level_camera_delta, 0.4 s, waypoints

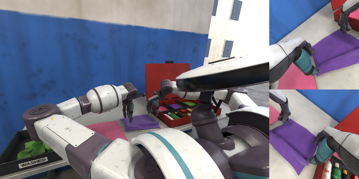R 159 458 929, 3 99 -12, -48 12 87, 66, tips 21 15 154, 30 101 155, 6 101 155. L -31 459 845, 7 99 -10, 34 -12 -93, 66, tips 21 -15 153, 30 -101 154, 6 -101 154. Base. Camera 1361, 1 28 96, 100 -2 0

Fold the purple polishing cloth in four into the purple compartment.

R487499520513501507499t500500500i500500500m500500500 L488499521514500505501t500500500i500500500m500500500 B500500500
